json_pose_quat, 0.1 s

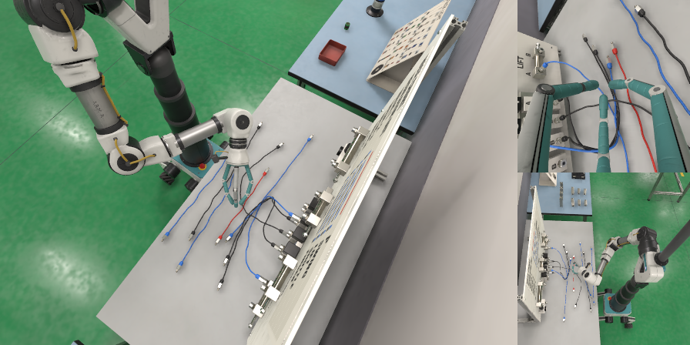R 493 -205 106, 41 -63 -65, -36 55 -76, 19, tips 0 -16 199, 13 8 200, -14 8 200. Base. Camera 709 -396 1038, -22 33 -92, 81 59 2
{"arm": {"position": [0.493, -0.205, 0.106], "rotation": [0.118, -0.261, 0.871, -0.398], "gripper": 0.019, "thumb": [0.000, -0.016, 0.199], "index": [0.013, 0.008, 0.200], "middle": [-0.014, 0.008, 0.200]}, "base": [0.000, 0.000, 0.000]}

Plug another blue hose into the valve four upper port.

{"arm": {"position": [0.482, -0.198, 0.087], "rotation": [0.125, -0.258, 0.861, -0.421], "thumb": [0.000, -0.016, 0.200]}}
